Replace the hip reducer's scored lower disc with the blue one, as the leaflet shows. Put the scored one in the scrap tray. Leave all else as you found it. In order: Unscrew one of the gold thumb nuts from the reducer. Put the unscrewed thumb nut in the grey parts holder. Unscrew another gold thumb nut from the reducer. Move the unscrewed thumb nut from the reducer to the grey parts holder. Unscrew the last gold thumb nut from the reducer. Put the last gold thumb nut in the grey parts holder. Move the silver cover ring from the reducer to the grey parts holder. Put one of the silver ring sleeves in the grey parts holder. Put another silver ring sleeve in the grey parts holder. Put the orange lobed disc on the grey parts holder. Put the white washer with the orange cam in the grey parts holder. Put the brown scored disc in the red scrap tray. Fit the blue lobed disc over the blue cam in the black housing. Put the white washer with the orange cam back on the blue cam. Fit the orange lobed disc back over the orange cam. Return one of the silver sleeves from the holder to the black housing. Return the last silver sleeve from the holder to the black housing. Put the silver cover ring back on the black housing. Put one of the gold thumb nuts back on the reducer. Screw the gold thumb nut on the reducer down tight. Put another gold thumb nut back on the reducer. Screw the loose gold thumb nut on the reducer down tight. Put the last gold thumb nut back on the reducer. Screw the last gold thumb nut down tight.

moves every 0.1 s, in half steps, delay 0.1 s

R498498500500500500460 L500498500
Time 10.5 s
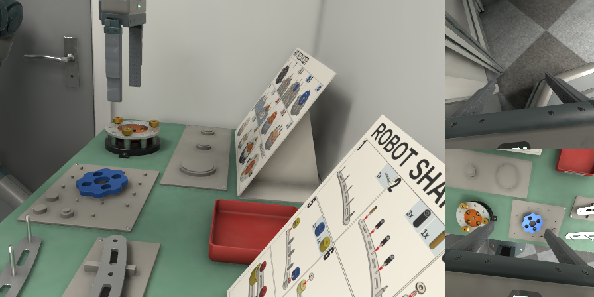C521 R455545438500600500495500400128e430478358 L403731511544589488475499403128e310617536

R497506508500506500460
R495518521500516500460
R490534544500530500460
R483548567500542500465
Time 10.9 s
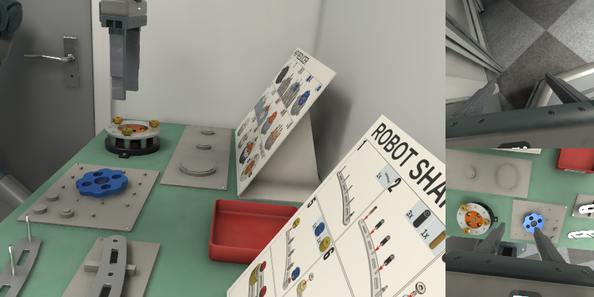C521 R455547441500600500488500401048e431479360 L403731511544589488475499403128e310617536

R477558594500554500500
R472564621500560498500e544498611
R471568629500564498500e543500623
R473570623500562498500e539506620
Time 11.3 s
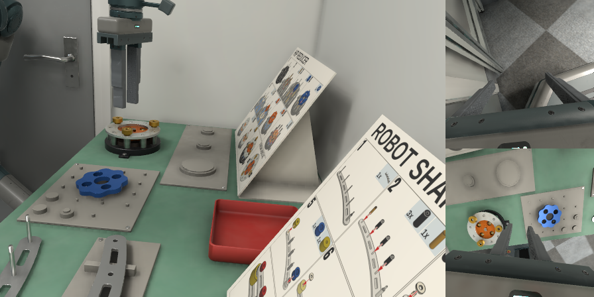C521 R451557458500600499458499409038e438479376 L403731511544589488475499403128e310617536

R477570598502554500500e531516597
R484568571502544500500
R488564542502532500500
R493558521
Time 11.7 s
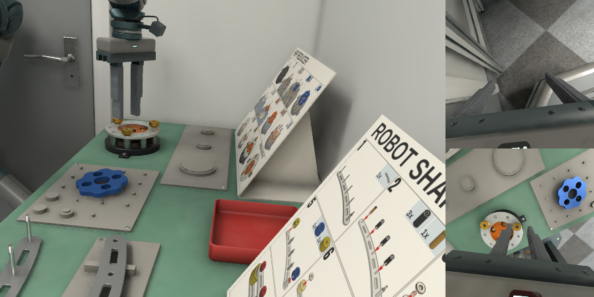C521 R449569472500600499435499424038e443481390 L403731511544589488475499403128e310617536

R495546509
R496534503
R498520500
hold
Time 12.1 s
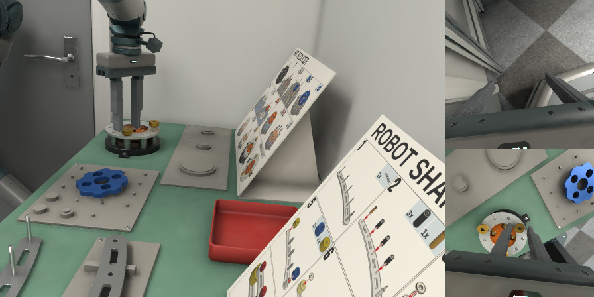C521 R448575473500600500432500427038e444485392 L403731511544589488475499403128e310617536

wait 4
R498498498
hold
hold
R496488499
R496480499
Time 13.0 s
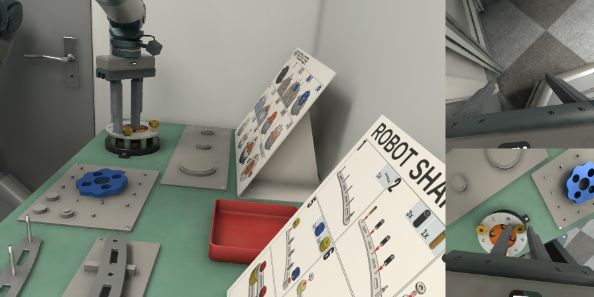C521 R448576473500600500432500427038e444485392 L403731511544589488475499403128e310617536

R498472498
R498472498
hold
hold
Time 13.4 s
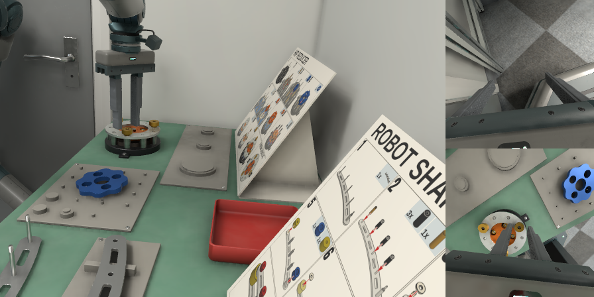C521 R448572473500600500432500427038e443483391 L403731511544589488475499403128e310617536

R498510498
R500526498
R498532498
R498526500
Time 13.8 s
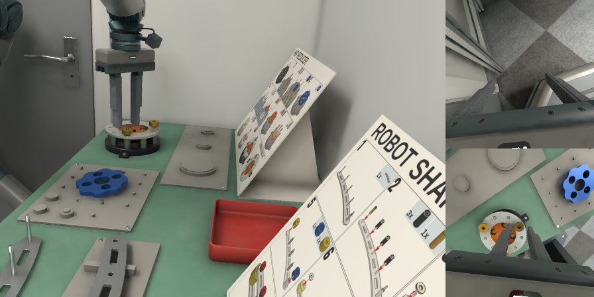C521 R448574473500600500432500427038e444485391 L403731511544589488475499403128e310617536

hold
R498506498
R498502498
hold
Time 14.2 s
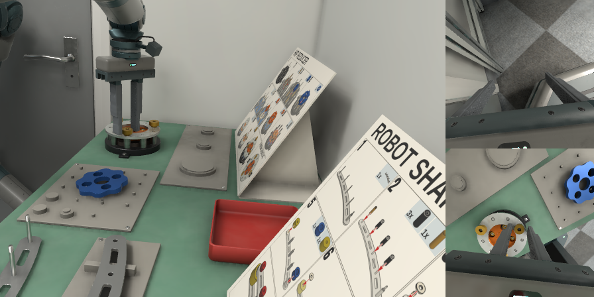C521 R448577473500600500432500426038e444486391 L403731511544589488475499403128e310617536

hold
hold
R500500500
R500502500
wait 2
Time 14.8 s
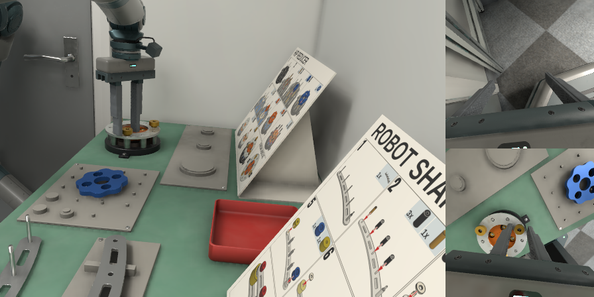C521 R448577473500600500432500427038e444487392 L403731511544589488475499403128e310617536

R498500498
R498500498502500500462
hold
hold
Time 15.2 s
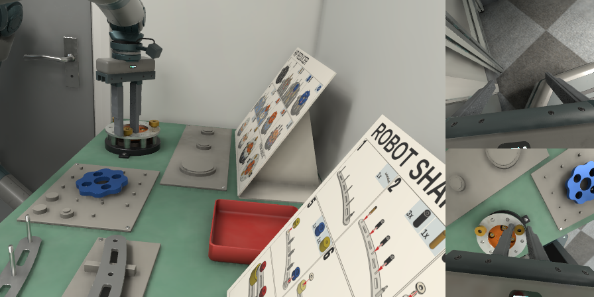C521 R448577473500600500432500426025e445487391 L403731511544589488475499403128e310617536

hold
R498498498500476500500e500502502
R498498498500434500500
R498498498500392500500
R498498498500366500500e505524495
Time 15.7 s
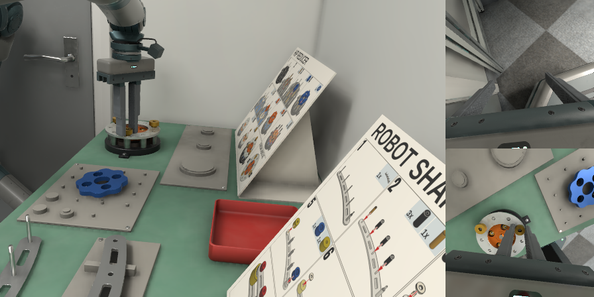C521 R448577473500600500448500415025e445489391 L403731511544589488475499403128e310617536

R498498498500382500500
R498498498500422500500
hold
hold
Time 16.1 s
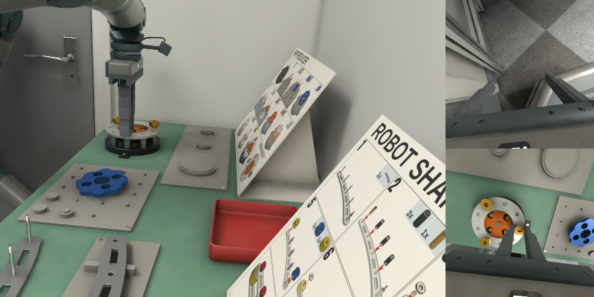C521 R448577473500600500504500400025e445491390 L403731511544589488475499403128e310617536

hold
hold
R498498498500500500511
hold
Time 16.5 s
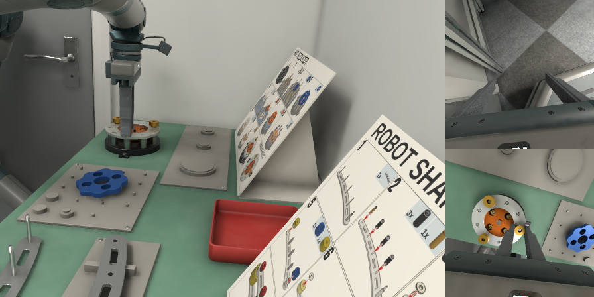C521 R448577473500600500507500400025e445491390 L403731511544589488475499403128e310617536

hold
hold
R496498499
R487498492
R475498483
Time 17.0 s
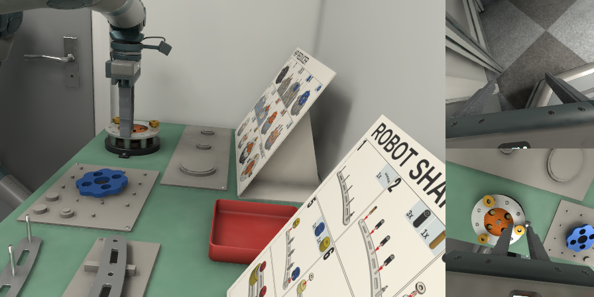C521 R448577473500600500507500400036e445491390 L403731511544589488475499403128e310617536

R468498474
R469498468
R476498461
R490498455
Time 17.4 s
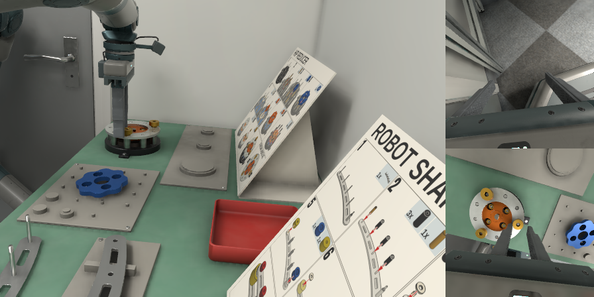C521 R444577470500600501508501400037e444490386 L403731511544589488475499403128e310617537

R510498458
R525498464
R544498480
R561498492
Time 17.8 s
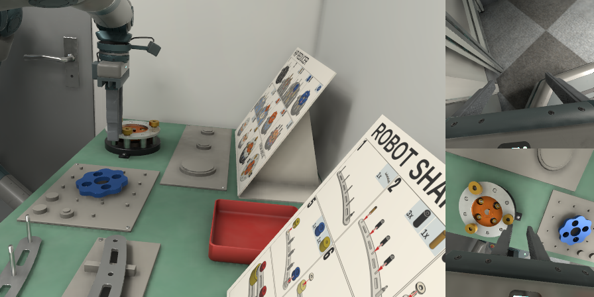C521 R444577463499600500508500400035e443491380 L403731511544589488475499403128e310617536

R560498512
R546498526
R525498535
R508498543e507494539
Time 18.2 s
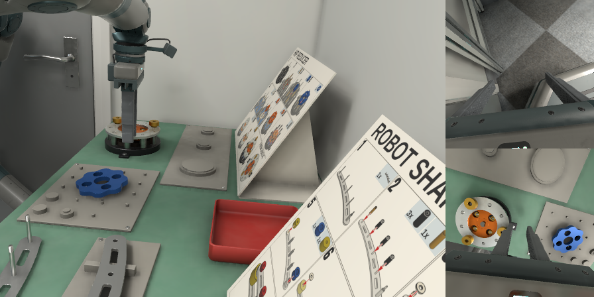C521 R454577464499600500507500400035e444492383 L404731511544589488475499403128e310617536

R488498542e507496535
R471498536e504494532
R447498524
R428498508
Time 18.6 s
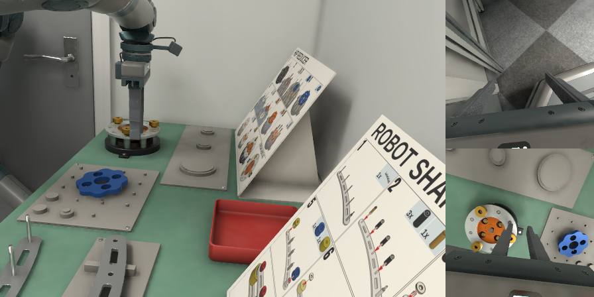C521 R454577470501600500506500400036e445491388 L404731511544589488475499403128e310617536

R427498486
R448498471
R471500462
R488500455
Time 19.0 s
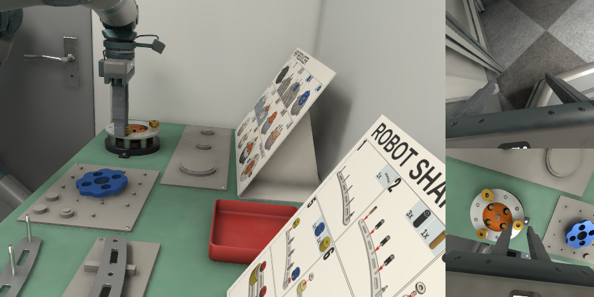C521 R444577470500600501508501400037e444490386 L403731511544589488475499403128e310618537

R510500456
R525500464
R543498478
R561498491e500502498
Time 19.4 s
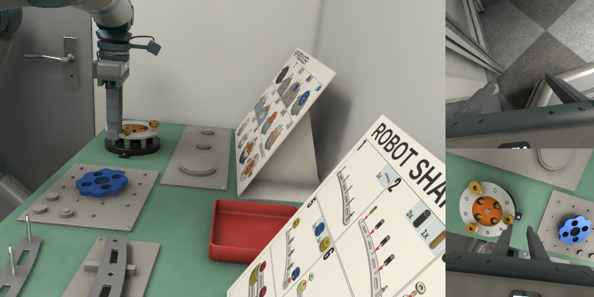C521 R444577463499600501508501400035e443491380 L403731511544589488475499403128e310618536

R560500512
R544498526
R525498535
R508498541
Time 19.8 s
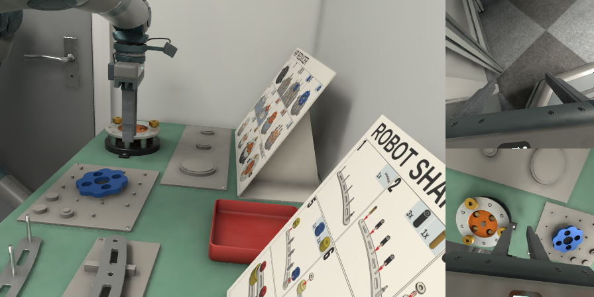C521 R454577464499600500507500400035e444491383 L404731511544589488475499403128e310618536

R488498542
R469498537
R447498524
R427498510
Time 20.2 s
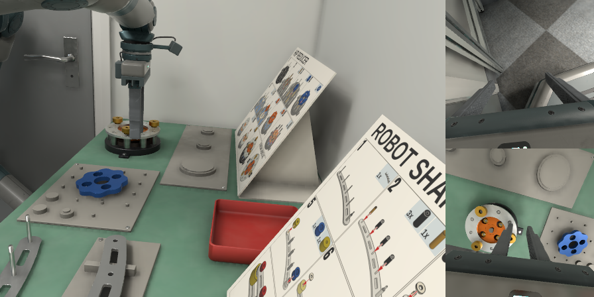C521 R454576470501600500506500400036e445491388 L404731511543589488475499403128e310617536

R427498486
R448498471
R471500462
R488500455
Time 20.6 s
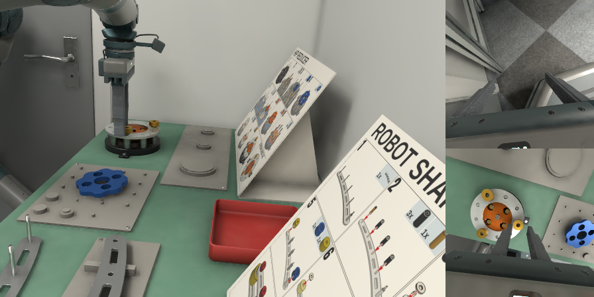C521 R444576470500600501507501400037e444490386 L403731511544589488475499403128e310617537

R510500456
R525500464
R543498478e496500482
R559498492
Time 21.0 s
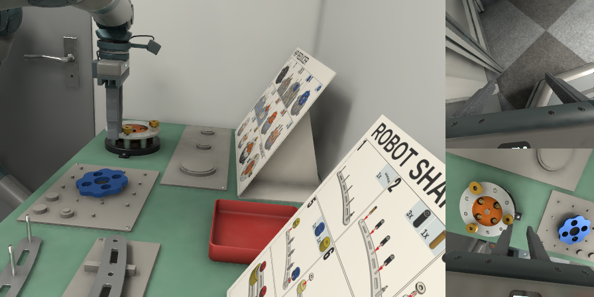C521 R444576463499600500508501400035e443491380 L403731511544589488475499403128e310618536

R560498514
R544498526
R525498535
R508498541
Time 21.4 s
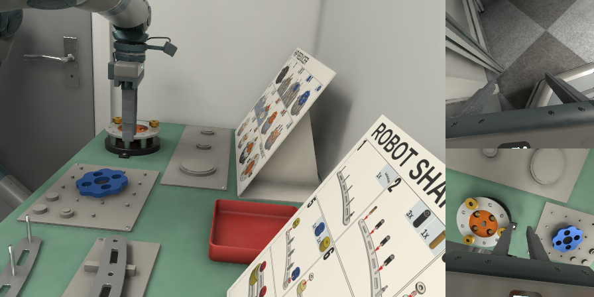C521 R454576464499600500507500400035e444491383 L404731511544589488475499403128e310617536

R487498540
R472498534
R459498528
R452498521
